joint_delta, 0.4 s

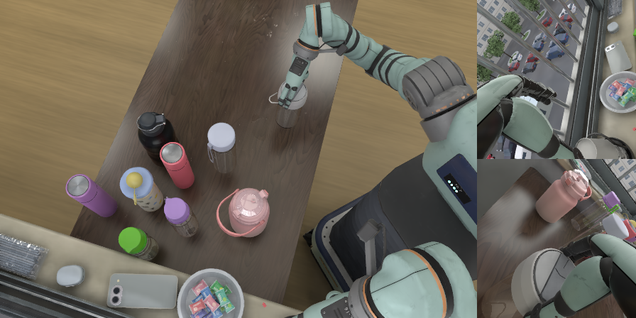R joints -15 36 61 132 135 -134 20, 236 -456 949, 0 0 -100, 88 48 0, 71, tips 13 -2 105, 18 82 106, 3 81 105. L joints 128 43 -76 84 123 -109 104, 521 12 1242, 0 0 -100, -100 0 0, 81, tips 13 10 103, 18 -89 104, 3 -90 105. Torso joints 230. Camera 608 -45 1852, -16 -32 -93, -88 47 -1

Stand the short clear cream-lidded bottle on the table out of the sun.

R500500500498500500499503t500498500i500502500m500502500 L501499500499500500500500
